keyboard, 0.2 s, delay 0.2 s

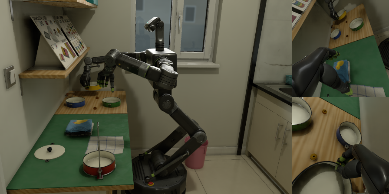R -483 606 2093, 9 98 19, -26 21 -94, 0, tips 16 42 124, 22 53 126, 4 52 124, -12 46 121, -28 50 110. L -205 406 1399, 0 100 0, 49 0 -87, 96, tips 15 12 123, 21 -106 124, 4 -106 125, -13 -107 122, -28 -104 102. Base. Camera 700, 1 31 95, 100 -3 0

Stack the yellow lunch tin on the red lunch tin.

R> d4 r3 s2
